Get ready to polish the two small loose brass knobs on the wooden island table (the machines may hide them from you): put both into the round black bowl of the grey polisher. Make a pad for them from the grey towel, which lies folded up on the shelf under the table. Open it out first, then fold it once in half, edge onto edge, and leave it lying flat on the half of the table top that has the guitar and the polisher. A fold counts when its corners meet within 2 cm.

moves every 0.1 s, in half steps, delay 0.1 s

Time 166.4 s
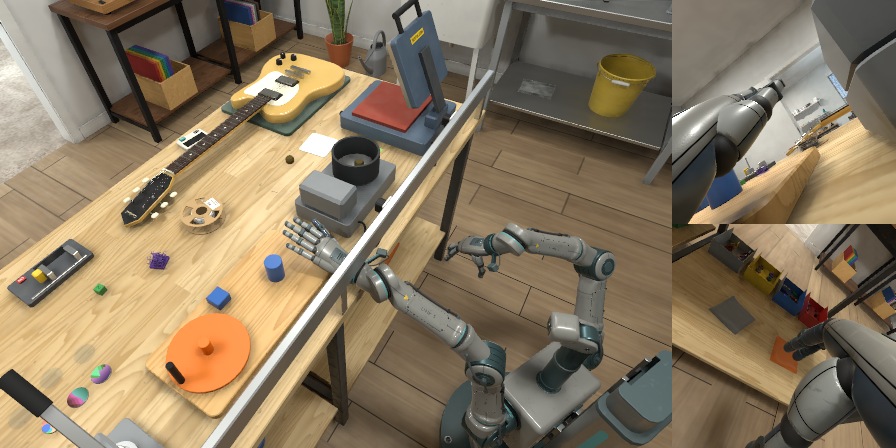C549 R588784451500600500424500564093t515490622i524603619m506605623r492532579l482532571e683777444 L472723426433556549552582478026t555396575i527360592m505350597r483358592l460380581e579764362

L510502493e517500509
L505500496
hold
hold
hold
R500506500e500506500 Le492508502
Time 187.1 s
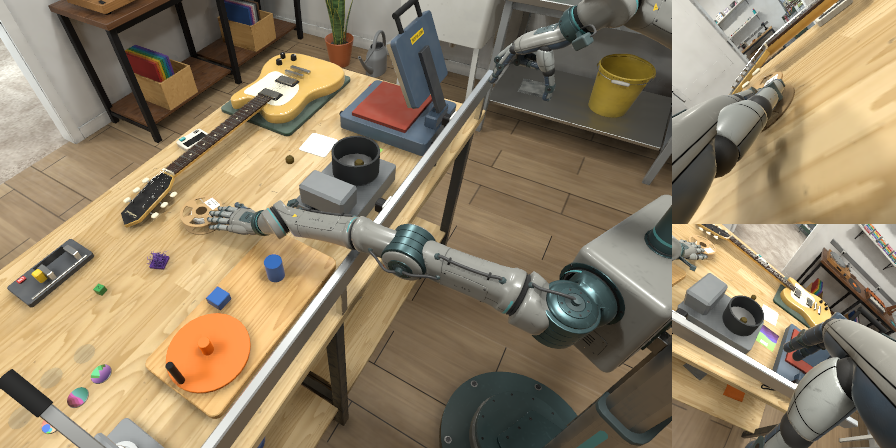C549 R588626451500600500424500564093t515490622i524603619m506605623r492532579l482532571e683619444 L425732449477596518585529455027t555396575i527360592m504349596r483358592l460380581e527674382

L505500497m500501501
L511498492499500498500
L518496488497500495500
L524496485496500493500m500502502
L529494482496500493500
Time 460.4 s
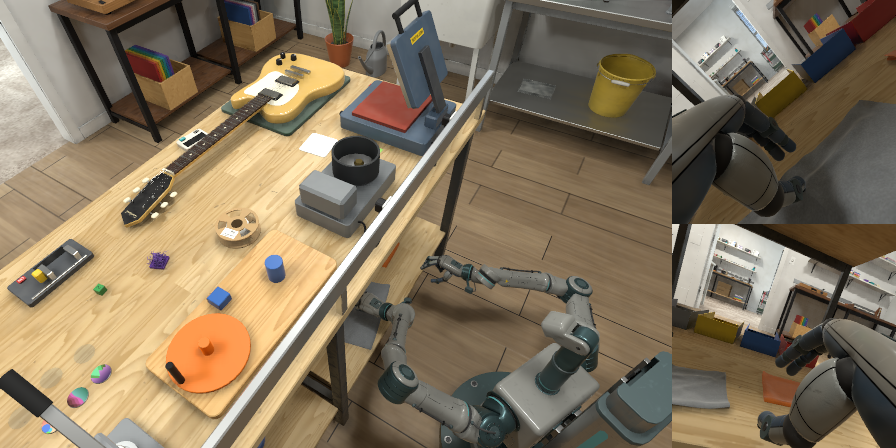C549 R575854492434574512446443562050t515515622i524580623m507580623r492531579l482533570e705853465 L510875475465588532568547444026t515473622i523432623m506433623r492469579l482468570e528805367

L511498585510534510500
L510500583510534510500
L512506580510532510500
L515516569506520505500
L517524557503508503500
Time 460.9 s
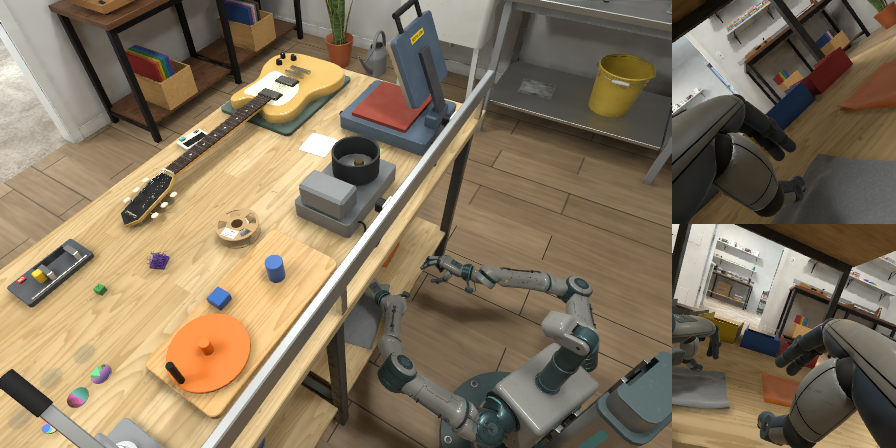C549 R575854492434574512446443562050t515515622i524580623m507580623r492531579l482533570e705853465 L514876499470583547544556430026t515473622i523432623m506432623r492469579l482468570e530814380

L517526543
L511528527
L505526513
L500524508e499524510
L486512517
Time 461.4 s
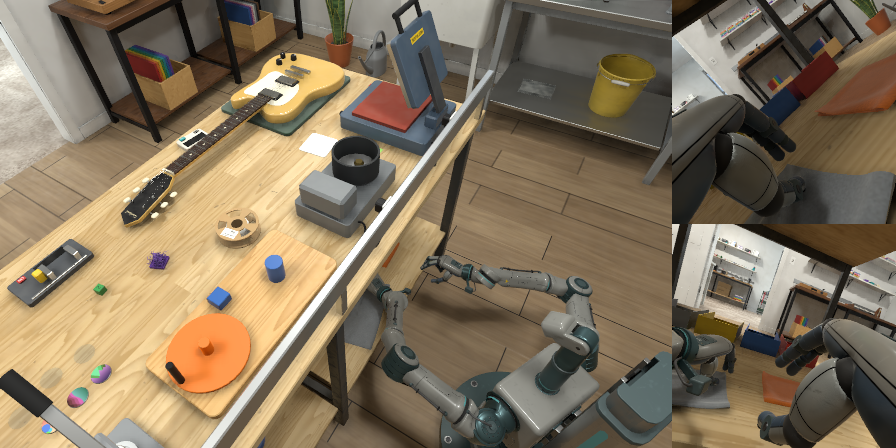C549 R575854492434574512446442562050t515515622i524580623m507580623r492531579l482533570e705853465 L517883506470582548543557430026t515473622i523432623m506432623r492469579l482468570e533819387

L475504529
L471502533t500501500
L473502532
L473502532
L473500532t500502500
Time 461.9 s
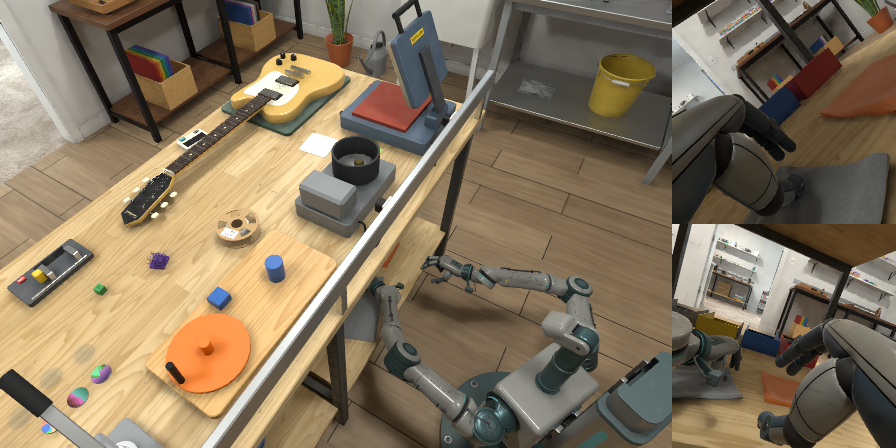C549 R575854492434574512446442562050t515515622i524580623m507580623r492531579l482533570e705853465 L510883513470582548543557430023t515471622i523432623m506432623r492469579l482468570e535824392

L471500531
L470500526t500503501
L467500521
L465500517
L461502510501500501500
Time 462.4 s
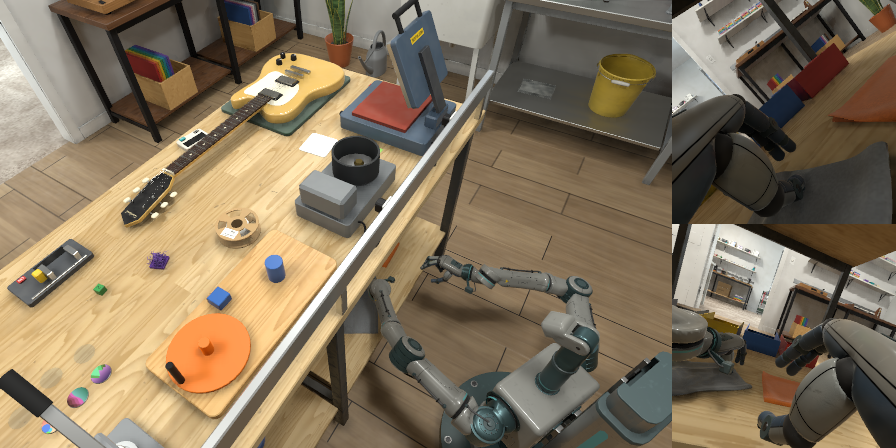C549 R575854492434574512446442562050t515515622i524580623m507580623r492531579l482533570e705853465 L502883521470582548543557430025t515472622i523432623m506432623r492469579l482468570e540830399

L459502506
L459502500
L460502496
L457502490t499503500
L459502489
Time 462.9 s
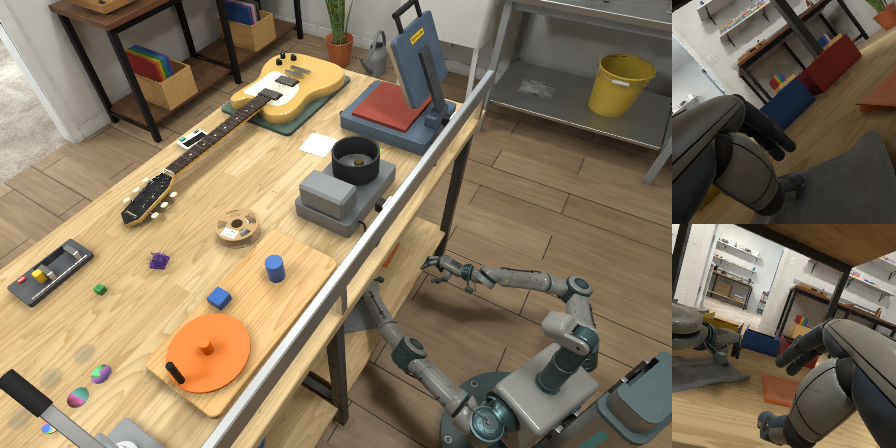C549 R575854492434574512446442562050t515515622i524580623m507580623r492531579l482533570e705853465 L491883521469582548543557430024t516472622i523432623m506432623r492469579l482468570e542835401

L459502486
L461500483
L461500477t498503501
L464500477t498503501
L465500478
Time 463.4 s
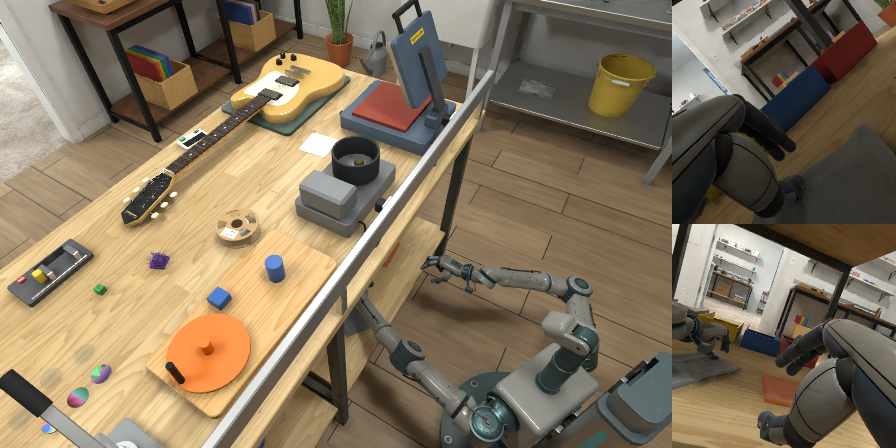C549 R575854492434574512446442562050t515515622i524580623m507580623r492531579l482533570e705853465 L480883516469582548543557430025t515472622i523432623m506432623r492469579l482468570e541837400

L467496477
L487476476
L506454479
L514440480t501499500e467446456
L512452481t501498500
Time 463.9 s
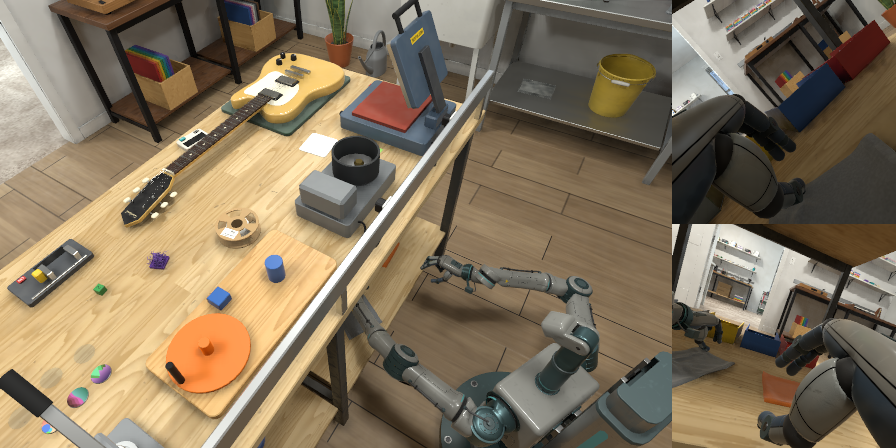C549 R575854492434574512446442562050t515515622i524580623m507580623r492531579l482533570e705853465 L477876510469582549543558431027t514475622i523432623m506432623r492469579l482468570e535832393

R500500500 L507474490
hold
hold
hold
R468512487499496499500t500501500i500501500m500499500 L509490467t500501500i500498500m500498500
